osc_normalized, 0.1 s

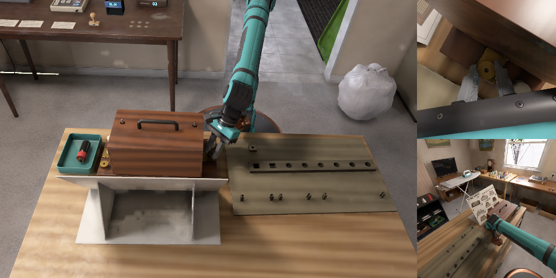R 534 -219 47, 27 -36 -89, -80 -60 0, 25. Camera 1328 -368 954, -68 11 -72, 11 99 5

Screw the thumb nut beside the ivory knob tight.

[0.012, -0.002, 0.000, -0.002, -0.001, -0.270, 0.65]
